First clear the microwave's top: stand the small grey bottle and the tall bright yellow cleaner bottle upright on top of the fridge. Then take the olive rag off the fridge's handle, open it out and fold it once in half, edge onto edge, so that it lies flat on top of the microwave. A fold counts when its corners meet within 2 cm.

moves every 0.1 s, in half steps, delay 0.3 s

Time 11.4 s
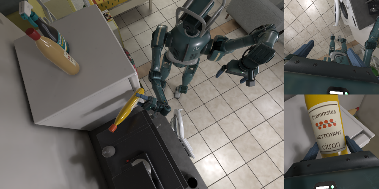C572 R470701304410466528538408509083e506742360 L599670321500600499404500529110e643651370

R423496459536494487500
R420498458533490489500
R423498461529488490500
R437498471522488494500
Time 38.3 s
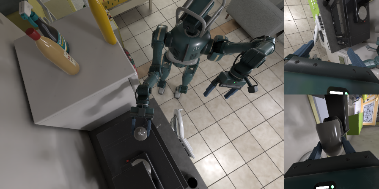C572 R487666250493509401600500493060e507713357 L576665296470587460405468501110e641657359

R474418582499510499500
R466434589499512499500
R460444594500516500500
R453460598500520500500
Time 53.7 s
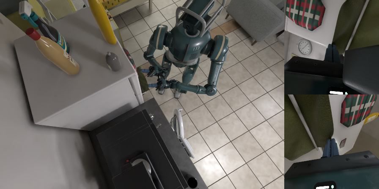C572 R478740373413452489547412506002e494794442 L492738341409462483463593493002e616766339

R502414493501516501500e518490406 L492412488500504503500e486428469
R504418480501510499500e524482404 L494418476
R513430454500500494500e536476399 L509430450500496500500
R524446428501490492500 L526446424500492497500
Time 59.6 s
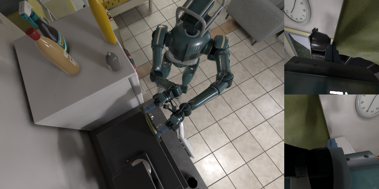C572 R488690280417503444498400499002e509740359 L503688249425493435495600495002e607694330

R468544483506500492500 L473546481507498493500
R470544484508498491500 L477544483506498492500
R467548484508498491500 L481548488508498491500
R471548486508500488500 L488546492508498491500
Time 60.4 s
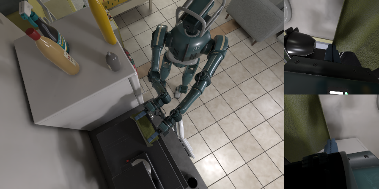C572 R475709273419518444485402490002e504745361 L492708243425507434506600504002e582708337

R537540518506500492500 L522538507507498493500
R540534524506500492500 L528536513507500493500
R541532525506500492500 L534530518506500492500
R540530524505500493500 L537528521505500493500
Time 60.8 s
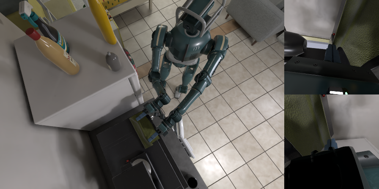C572 R477720274421526444479404485002e505750363 L493718243426517435513599510002e582709336

R534524520503500495500 L536522519504500496500
R527518516 L530518516503500497500
R523516514503500497500 L525514513502500496500
R519514512503500497500 L521512511502500496500
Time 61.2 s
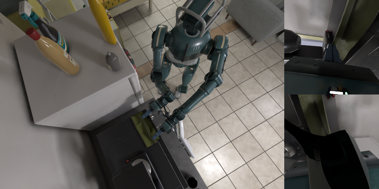C572 R486726279423532445474405481002e510755365 L500724247427523436517597515002e594699332

R511508509 L512506505
hold
R500500500
hold
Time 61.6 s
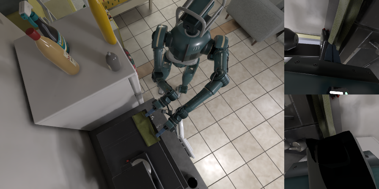C572 R490729281424535445472406479002e512758366 L505727250427525437520597516002e601694331

R497498500 L499498499
R488488495 L492488497
R475476490 L482474492
R465464488 L474464489501498501500
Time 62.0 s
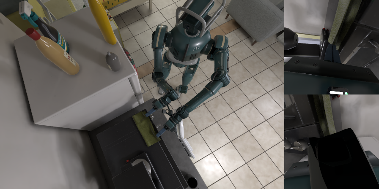C572 R491730282424535445472406479002e513758367 L505727250427526437520597516002e601694331

R461456486 L469460490
R460452485499502501500 L469454490497498503500
R461452484497502503500 L470452487494498505500
R463450482496500504500 L471452486494498508500
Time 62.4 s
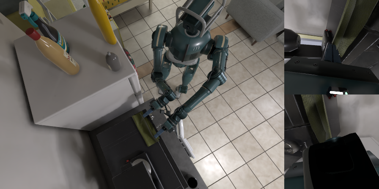C572 R486724279424535445472406479002e511755365 L501722248427525436519597517002e596693333

R464452484495500507500 L471454486492498509500
R464456484494500508500 L470458487489498512500
R466468482492500509500 L474470489488498513500
R468492483497500505500 L485496492491498511500
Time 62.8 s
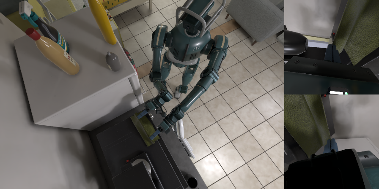C572 R478714276423532445474405482002e507747362 L495712246427520435515598514002e587696337

R474516486 L495518494
R488532492503500495500 L500530497500502500500
R497540500506500489500 L501538501503504495500
R511542506506500492500 L508538503506504492500
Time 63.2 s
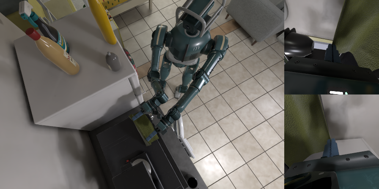C572 R471710272421526444478404485002e504743360 L490708244426510433507600507002e578708339

R521538511504502496500 L514536506509504489500e538472480
R527536516503502497500 L519534510512504487500
R529534517 L522536513514506485500
R529534517501502499500 L523536514512506484500
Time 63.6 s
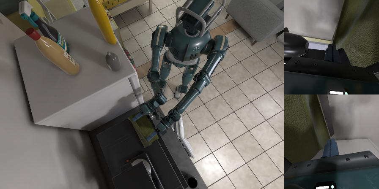C572 R471718273423532445474405482002e504745361 L491716244425515435511599510002e581709337

R529530517500504497500 L525532516512506484500
R527524516 L523524514512506487500
R525518516501502499500 L523520514511504488500
R522516513 L520516514508504491500e523482496
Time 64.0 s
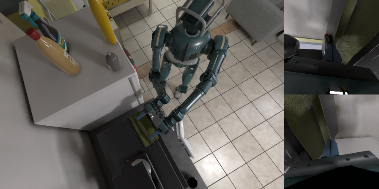C572 R477725276423534446472406481002e506752364 L496723247425528440522596518002e588702334

R519514512 L518512511508504491500e523490496
L511506506505502493500e511494498
R503502503 Le503494500
hold
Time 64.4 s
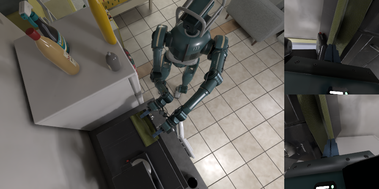C572 R482729279422535448471406481002e509756365 L500727250426538445530592523002e593697333

hold
hold
R500500500
hold
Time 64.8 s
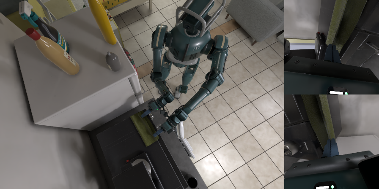C572 R483730280422535448471406481002e510757366 L501727250426541446533591524002e594696333

R503498500
hold
R501500499
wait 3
R500500500500500500512 L500500500500500500512
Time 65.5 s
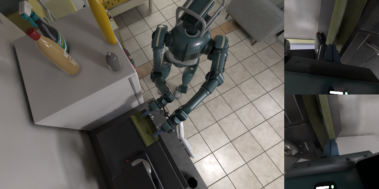C572 R483730280422535448471406481002e510757366 L501727250426541446533591524002e594696333

hold
hold
hold
R507496505 L507496505
R519488512 L519488515
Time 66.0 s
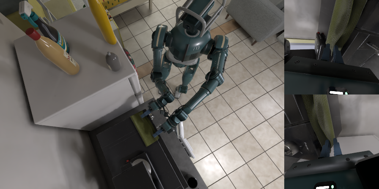C572 R483730280422534448471406481013e510757366 L501727250426540446533591524013e594696333

R533476522500500500540 L533474525500502500540
R541464528499500501540 L541462528500502500540
R543458531497500500540 L542456529500500500540
R542456529499500499535 L541454531500500500535
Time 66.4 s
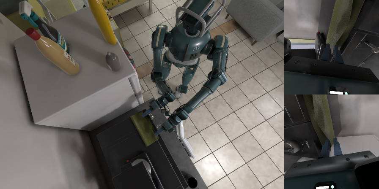C572 R486728281422535448471406481014e511757366 L504726252426541446533591524014e597693333

R540458526 L538458528
R533464522 L531466523
R522476515 L522476515
R508490506 L509488508
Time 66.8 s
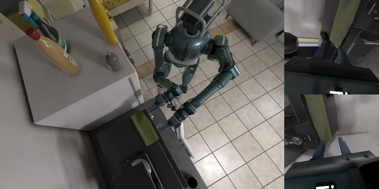C572 R495719288422534447471406481048e515755365 L513717259426540446532592524048e607680336

hold
hold
hold
hold
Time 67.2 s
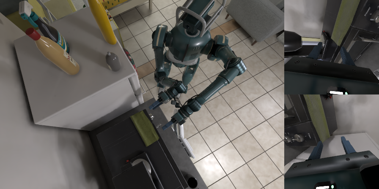C572 R499715290422534447471406481060e518752364 L517712262426540446533592524060e612674339

hold
hold
hold
hold
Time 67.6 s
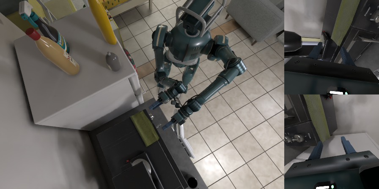C572 R499715290422534447471406481060e518752363 L516712262426540446533591524060e612674339

hold
hold
hold
hold
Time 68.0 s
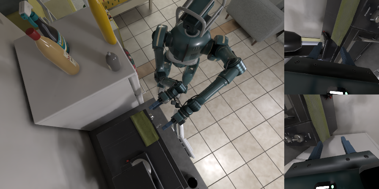C572 R499715290422534447471406481060e518752363 L516713262426540446533591524060e612674339

done
